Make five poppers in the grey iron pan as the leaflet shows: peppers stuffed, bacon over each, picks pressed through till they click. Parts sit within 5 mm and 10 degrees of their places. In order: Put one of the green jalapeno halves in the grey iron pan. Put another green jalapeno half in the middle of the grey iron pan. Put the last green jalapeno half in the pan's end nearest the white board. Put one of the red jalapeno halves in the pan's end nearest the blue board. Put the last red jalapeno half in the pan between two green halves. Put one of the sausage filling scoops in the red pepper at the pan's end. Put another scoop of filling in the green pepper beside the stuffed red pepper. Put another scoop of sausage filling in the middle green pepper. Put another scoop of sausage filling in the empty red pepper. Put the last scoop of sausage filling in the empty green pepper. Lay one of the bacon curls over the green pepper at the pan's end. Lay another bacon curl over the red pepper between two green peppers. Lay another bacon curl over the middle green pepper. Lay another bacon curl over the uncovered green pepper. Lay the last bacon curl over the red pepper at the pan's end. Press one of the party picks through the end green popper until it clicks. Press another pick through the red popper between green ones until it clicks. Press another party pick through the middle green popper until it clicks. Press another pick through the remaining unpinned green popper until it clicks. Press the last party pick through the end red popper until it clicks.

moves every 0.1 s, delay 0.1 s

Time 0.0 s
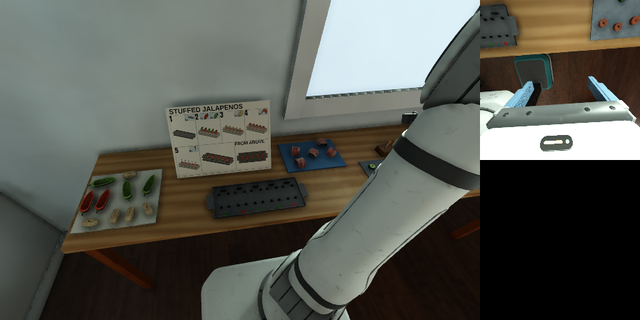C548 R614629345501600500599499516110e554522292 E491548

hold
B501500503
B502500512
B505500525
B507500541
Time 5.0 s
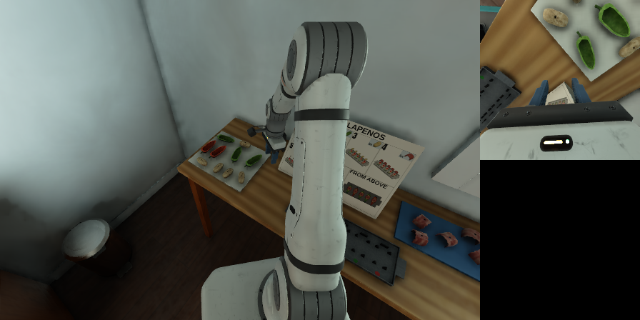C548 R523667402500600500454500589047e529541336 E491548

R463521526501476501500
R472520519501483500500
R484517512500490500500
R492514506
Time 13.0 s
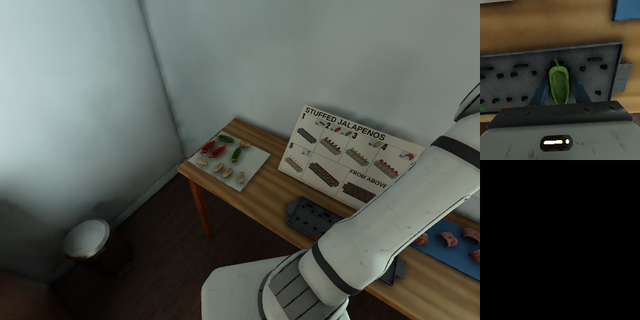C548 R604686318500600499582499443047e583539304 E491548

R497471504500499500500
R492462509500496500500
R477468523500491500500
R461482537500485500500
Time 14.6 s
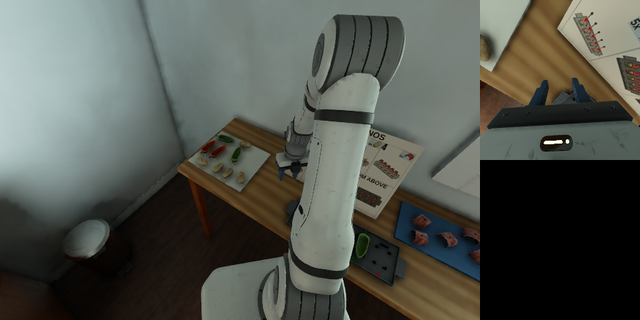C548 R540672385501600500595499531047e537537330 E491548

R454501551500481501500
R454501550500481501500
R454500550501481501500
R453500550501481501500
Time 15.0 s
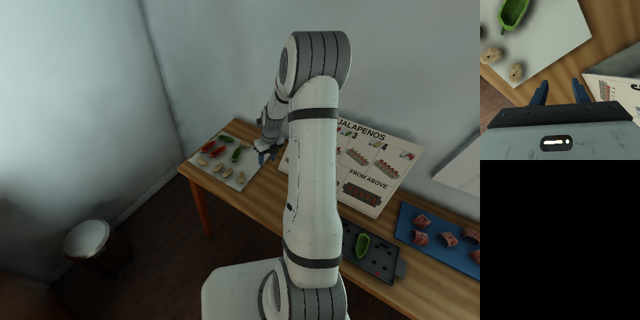C548 R523672404501600500585499553047e527545341 E491548

R453500550501481500500
R453500550500481500500
R454499550500481501500
R455499550500481501500
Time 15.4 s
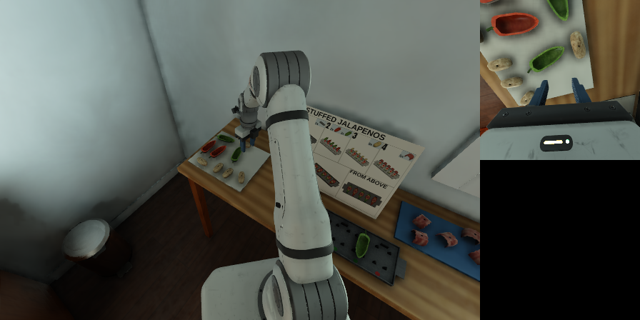C548 R503672424501600499567500574047e517558351 E491548

R455499550501481500500
R455501548501482500500
R461504541501484501500
R470508532501488501500
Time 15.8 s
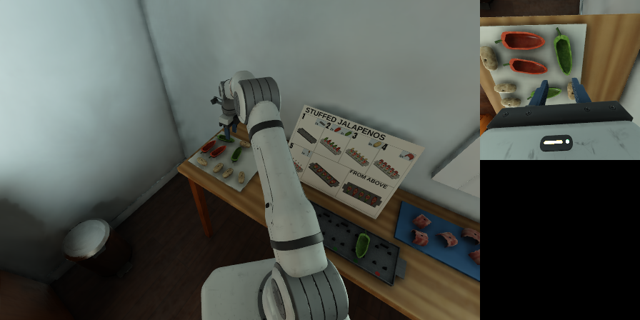C548 R484672445501600500544500590047e508578361 E491548

R482511519501493501500
R492513509501497500500
R498510503
R500506501500499500500
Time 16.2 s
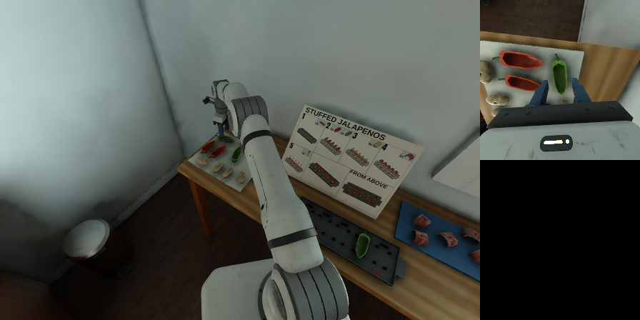C548 R480677449501600500540499592047e505588364 E491548

R500503500
hold
hold
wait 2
R500505499
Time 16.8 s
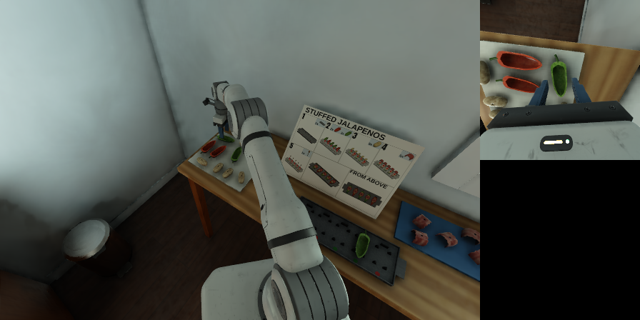C548 R480678449500600500539500592047e505589364 E491548

R500510499
R500516499
R500518500
R500516500
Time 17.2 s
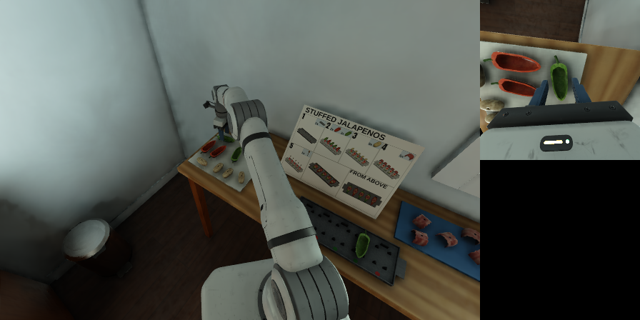C548 R480684449501600500540500592047e504592365 E491548

R501512500
R500507500
R500504499
hold
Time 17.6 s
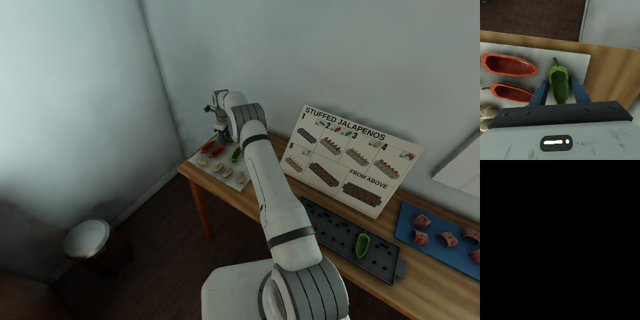C548 R480687449500600500540500592047e504594366 E491548

hold
R500500500
R500500500500500500483
hold
hold
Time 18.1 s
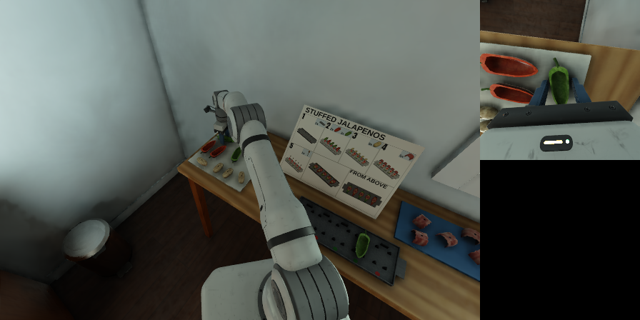C548 R480687449500600500540500592047e504594366 E491548

hold
hold
hold
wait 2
R500493500
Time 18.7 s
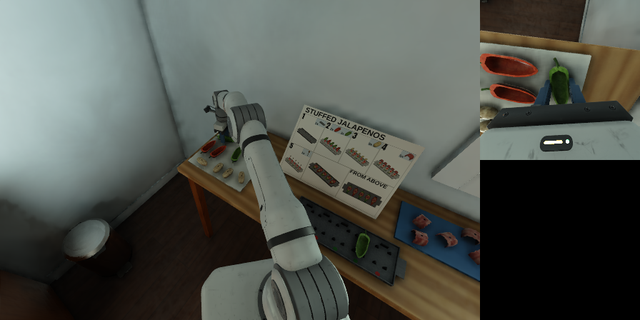C548 R480687449500600500540500592034e504594366 E491548

R500484499
R502469497500501500500
R507459491500504500500
R521465476500510500500
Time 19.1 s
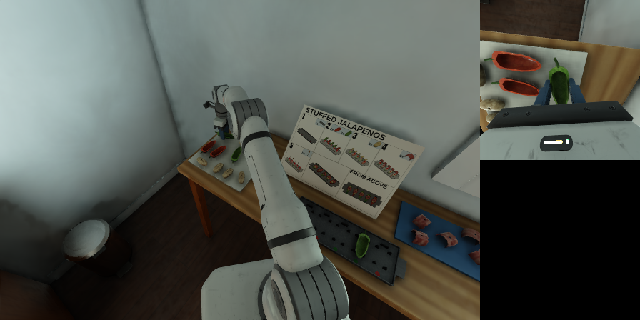C548 R482674446500600501543499590034e506585363 E491548

R535479461500516500500
R543491452500519500500
R545497450499520500500
R545499450499521500500
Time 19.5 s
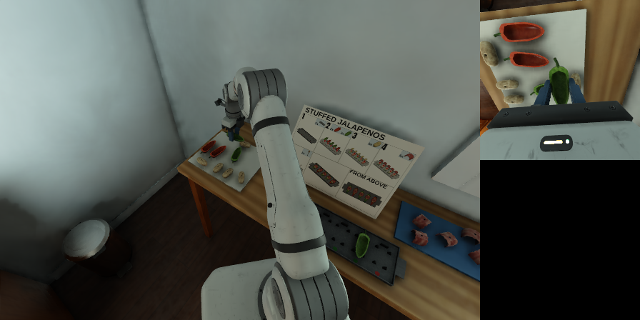C548 R500671427500600501566499575034e514561353 E491548

R546499451499521500500
R546499450499521500500
R546500450499521499500
R546500450500521499500
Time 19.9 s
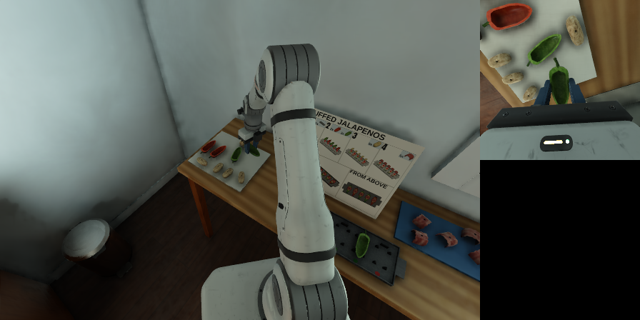C548 R516671409500600500584500555034e524547342 E491548

R546500451500521500500
R546499451499521500500
R546499452499521500500
R545500451499520499500
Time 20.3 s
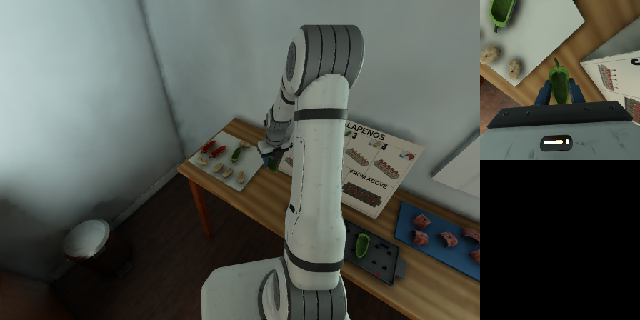C548 R538671386500600500597500523034e534538332 E491548

R546501449499520499500
R546501449500521499500
R545501450500521500500
R544501450499520500500
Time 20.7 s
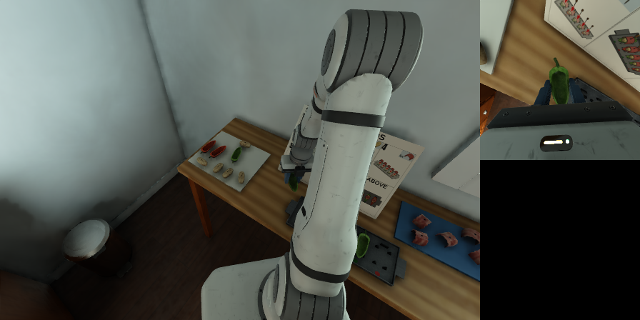C548 R555671367500600501600500497034e544532322 E491548

R545500450499520499500
R545499450499521499500
R545498450500521499500
R546499450500521499500
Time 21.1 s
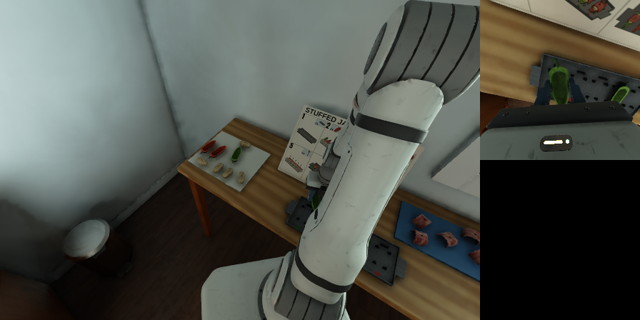C548 R573671346500600500595500468034e553528311 E491548

R545501452499520499500
R538508460499516500500
R528514471499512500500
R516516484499507499500
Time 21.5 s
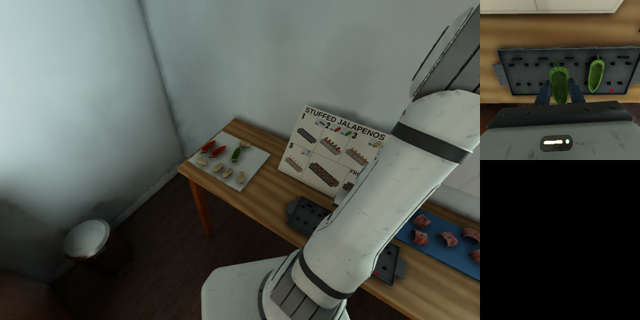C548 R589675328500600500583500445034e564529304 E491548

R508515494499503499500
R502511499
R501507500
hold
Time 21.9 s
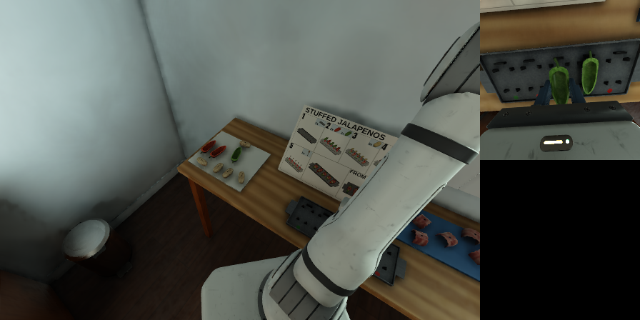C548 R590679327500600499583499444034e568532307 E491548

hold
R500500501
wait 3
R501504500
R501510500
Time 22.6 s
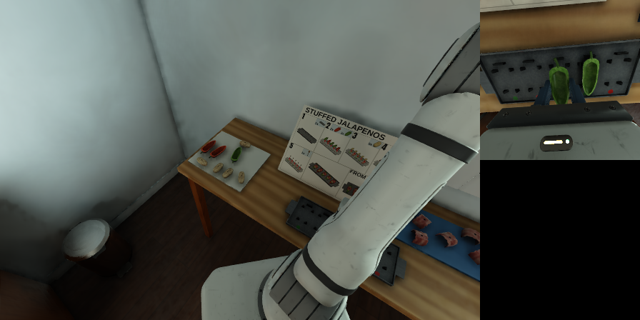C548 R590679328501600499583499444034e569532308 E491548

R501515500
R501516500
R500515500
R500512500
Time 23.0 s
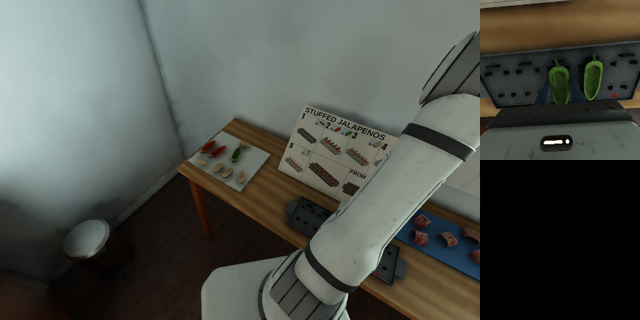C548 R591686328500600499583499444034e574537312 E491548

R500508500
R500505500501500500514
R500502500501500500513
R500500500500500500500
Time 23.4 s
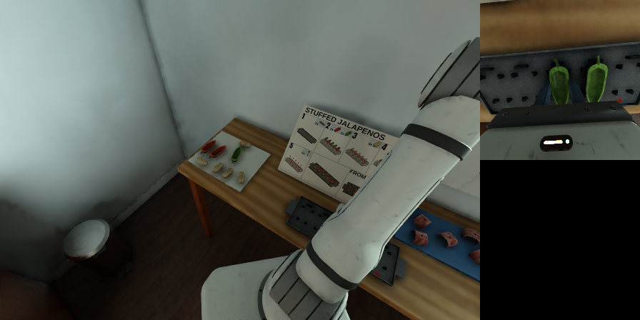C548 R590688328500600500583500444042e576539314 E491548

hold
hold
hold
R500493500
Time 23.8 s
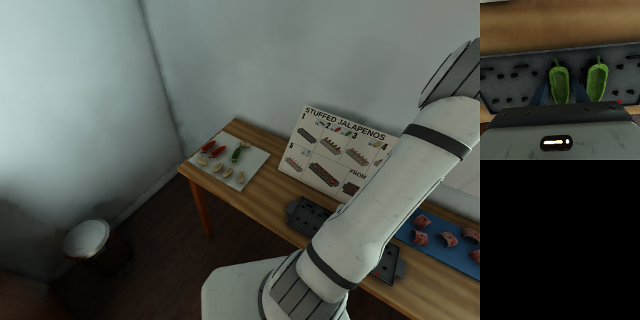C548 R591688328500600500583499444047e576539314 E491548

R499485501
R497471503500498500500
R492462508500492500500
R479467522500478500500
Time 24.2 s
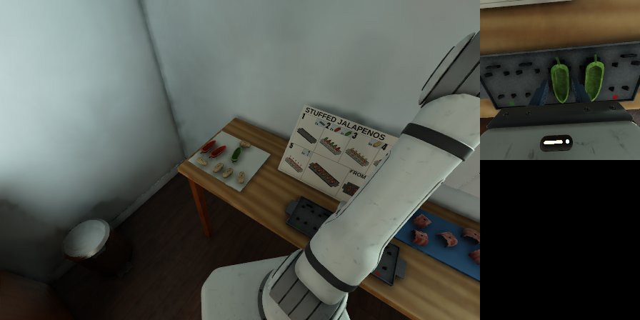C548 R589677329501600500585499448047e567531307 E491548

R465479535500464500500
R456491543500455500500
R453498545500452500500
R452501544500451501500
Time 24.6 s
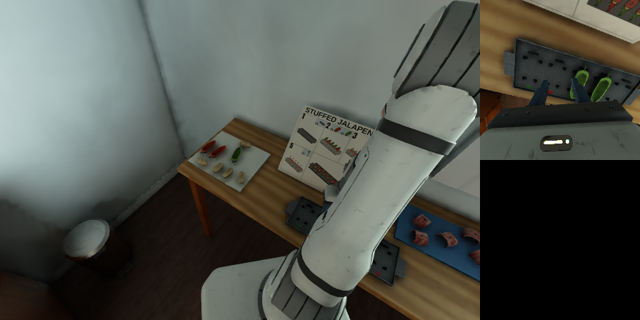C548 R575672343501600500600499495047e553528311 E491548

R452502545500451501500
R452501546500452501500
R452500546500451501500
R453499546500451501500
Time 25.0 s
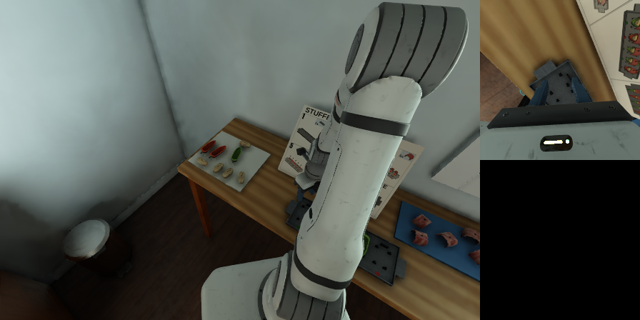C548 R553672364501600500574499567047e543531321 E491548

R453500545501451501500
R453501546501452501500
R453501547500452501500
R452501548500451500500
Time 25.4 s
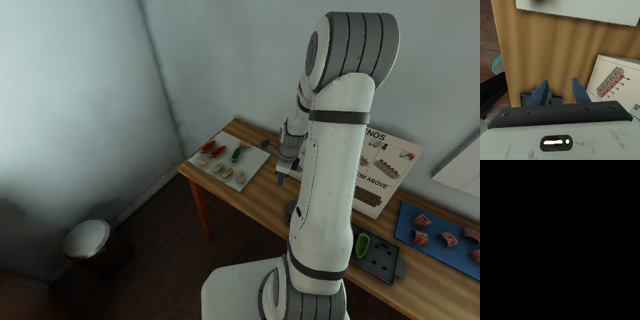C548 R533672383500600500514500599047e532536330 E491548

R452501548501451501500
R452501547501452501500
R453502546500452501500
R453502545500452500500
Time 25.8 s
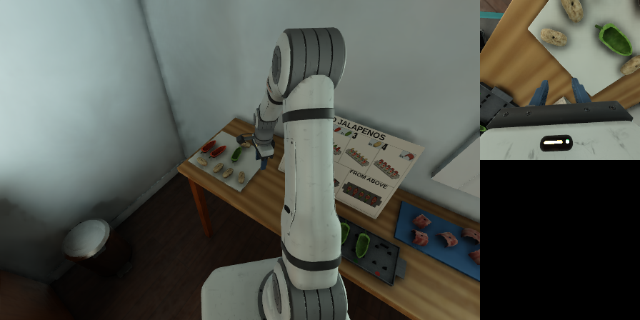C548 R516672400500600500454500589047e522545340 E491548

R455502542501454500500
R462504535501461501500
R471507528500470501500
R483511517500481501500
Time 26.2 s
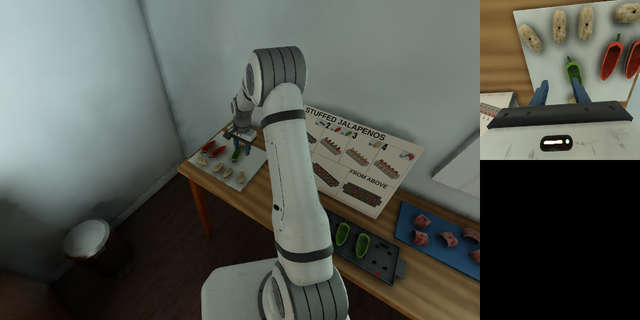C548 R499673416500600500411500546047e514555348 E491548

R492512508501491500500
R498510502
R500506501
R500503500500500501500
